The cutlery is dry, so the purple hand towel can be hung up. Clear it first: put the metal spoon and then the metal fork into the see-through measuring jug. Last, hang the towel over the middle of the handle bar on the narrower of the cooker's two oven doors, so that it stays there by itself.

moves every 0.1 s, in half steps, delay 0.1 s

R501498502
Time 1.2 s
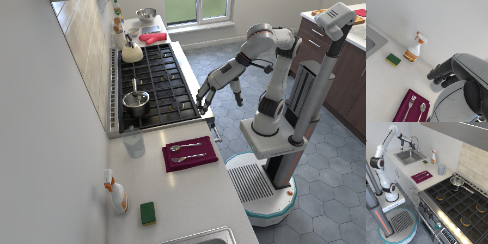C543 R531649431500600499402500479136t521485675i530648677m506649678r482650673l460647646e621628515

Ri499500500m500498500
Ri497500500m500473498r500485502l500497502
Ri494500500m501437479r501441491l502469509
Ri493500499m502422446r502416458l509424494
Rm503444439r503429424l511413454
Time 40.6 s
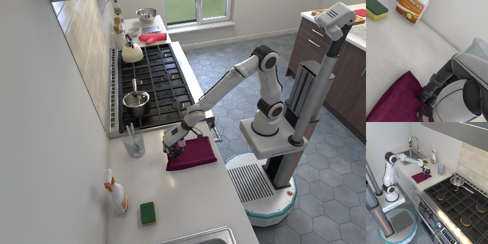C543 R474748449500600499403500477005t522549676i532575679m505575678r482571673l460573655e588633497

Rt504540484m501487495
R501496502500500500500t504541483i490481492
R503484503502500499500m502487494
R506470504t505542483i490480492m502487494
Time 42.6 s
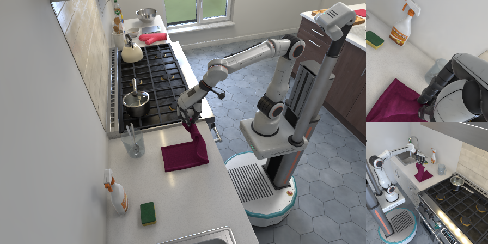C543 R498692455500600500402500480002t518552676i528574679m505575680r482570672l461573655e622628511

hold
hold
hold
hold
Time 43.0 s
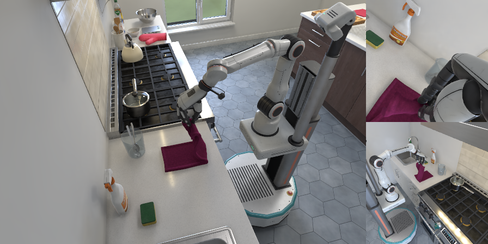C543 R498692455500600500402500480002t518552676i528574679m505575680r482570672l461573655e622628511

hold
hold
hold
hold
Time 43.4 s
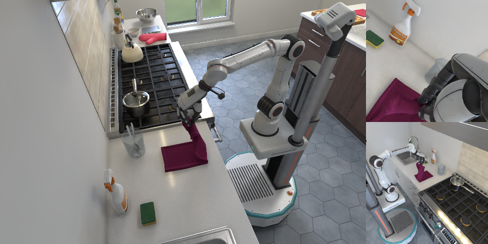C543 R498692455500600500402500480002t518552676i528574679m505575680r482570672l461573655e622628511

hold
hold
hold
hold
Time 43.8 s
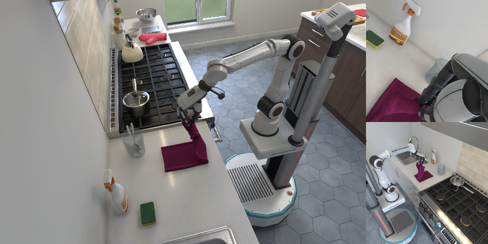C543 R498692455500600500402500480002t518552676i528574679m505575680r482570672l461573655e622628511

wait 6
R505474507
R510448513
R513422520
R515408524
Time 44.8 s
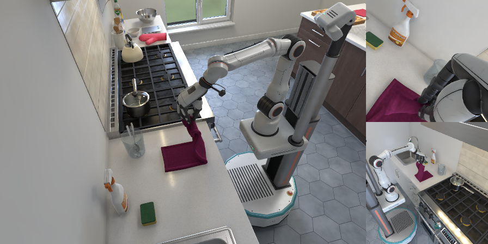C543 R499687456500600500402500480002t518552676i528574679m505575680r482570672l461573655e623628512

R517396525
R518392527
R518392527
R518394527
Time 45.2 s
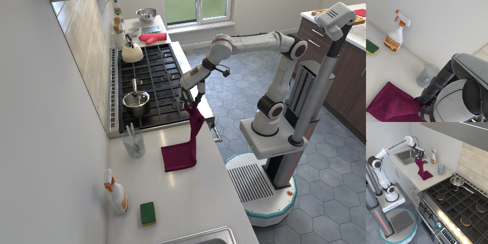C543 R502666461499600500402499480002t518552676i528574679m505575680r482570672l461573655e625629512

R517396530
R519396533
R522398541
R526404550
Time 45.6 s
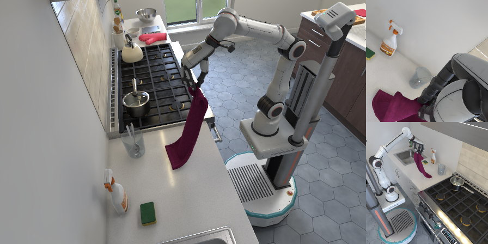C543 R506643467499600500402499479002t518552676i528574679m505575680r482570672l461573655e623628511

R531414563
R537428576
R539444586
R542456593
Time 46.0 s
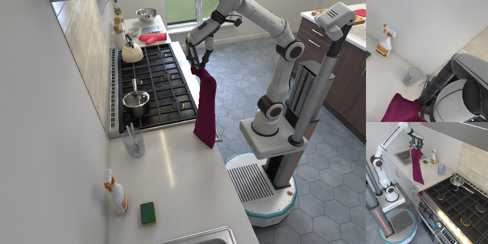C543 R513625480499600500402499479002t518552676i528574679m505575680r482570672l461573655e621628509

R543472599
R543482601
R545490605
R545494605
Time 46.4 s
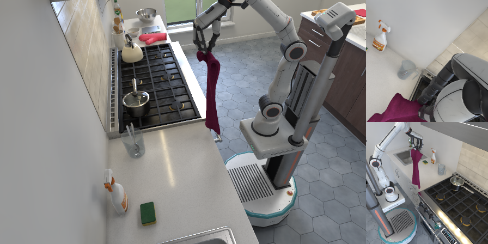C543 R522618500499600499402499479001t518552676i528574679m505575680r482570672l461573655e625628507

R545496605
R544496603
R545496605
R543498606502500495500
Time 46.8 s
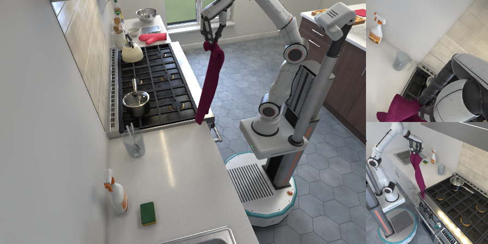C543 R531617522498600499402498479001t518552676i528574679m505575680r482570672l461573655e626629502

R542502604
R541508606
R541516604503500492500
R539524601502500490500
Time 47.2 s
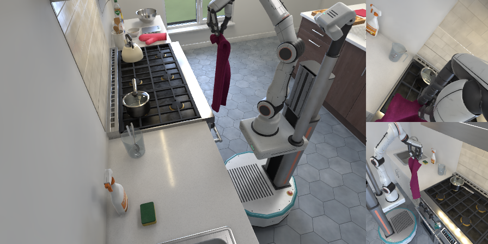C543 R541617544498600500402498479001t518552676i528574679m505575680r482570672l461573655e619628504

R536534600502500488500
R534542599503500488500
R530550596503500488500
R528556590503500486500
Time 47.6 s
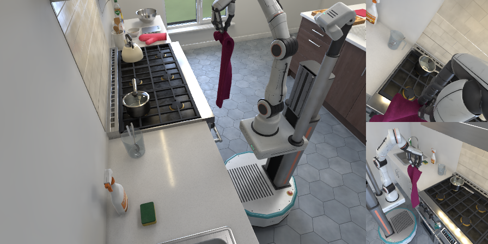C543 R549623565503600501402504479001t518552676i528574679m505575680r482570672l461573655e614628511

R524566581503500488500
R521574569504500489500
R518582551503500492500
R511584536501500493500
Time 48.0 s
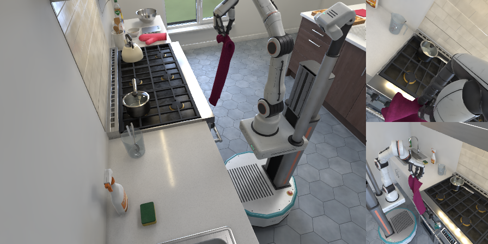C543 R554637583511599502403511479001t518552676i528574679m505575680r482570672l461573655e612628517

R507588521
R502590510
R500588500
R494584496
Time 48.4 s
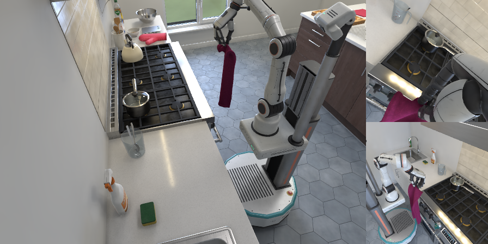C543 R556656589514599502403514479001t518552676i528574679m505575680r482570672l461573655e614628512

R475578493
R454566489
R432546484
R418526481503500501500
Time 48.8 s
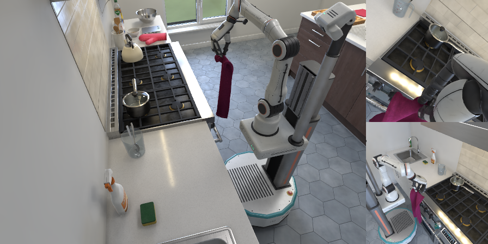C543 R551673588514599502403514479001t518552676i528574679m505575680r482570672l461573655e615628508

R411514480
R413512481
R413512481
R413512479
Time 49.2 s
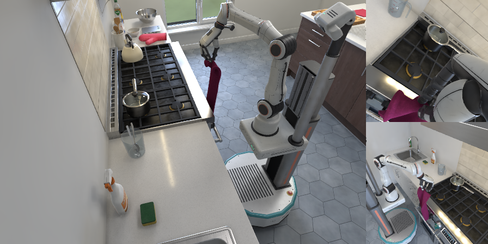C543 R533678585515599503403515479001t518552676i528574679m505575680r482570672l461573655e612628512

R411512480
R413512481
R413510481
R417510479
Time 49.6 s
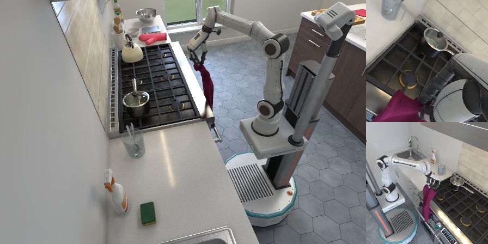C543 R514681581515599503403515479001t518552676i528574679m505575680r482570672l461573655e606629518

R432508484
R451506488
R475502493
R494498496
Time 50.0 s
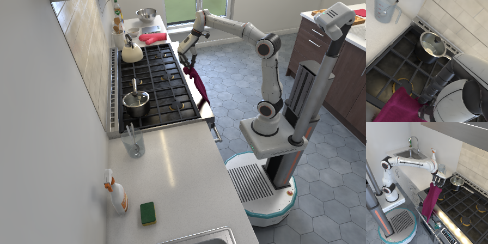C543 R500684577515599503403515479001t518552677i528574679m505575680r482570672l461573655e599631522

R501496497
hold
hold
hold
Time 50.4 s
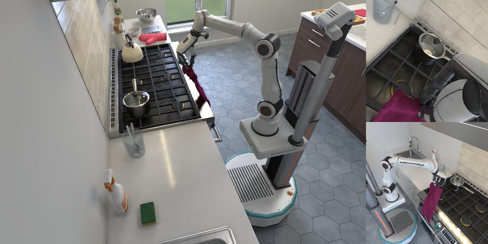C543 R499684577514599503403514479001t518552676i528574679m505575680r482570672l461573655e599631522

R501498497
R500498496
hold
hold
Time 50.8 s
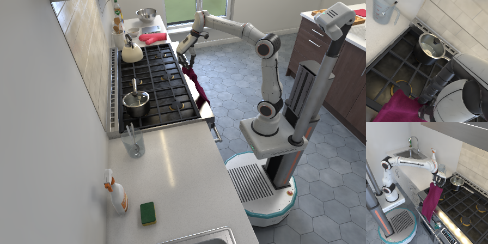C543 R498684577514599503403514479001t518552676i528574679m505575680r482570672l461573655e599631522

hold
hold
hold
hold
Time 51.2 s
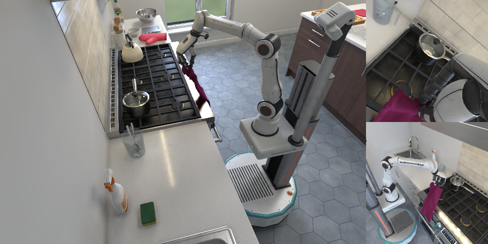C543 R498684577514599503403514479001t518552676i528574679m505575680r482570672l461573655e599631522

hold
hold
hold
hold
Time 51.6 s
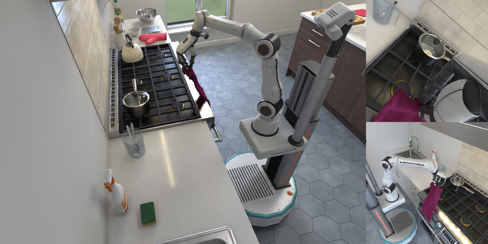C543 R498684577514599503403514479001t518552676i528574679m505575680r482570672l461573655e599631522

hold
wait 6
R512520502
R523544503
R530558504501500497500
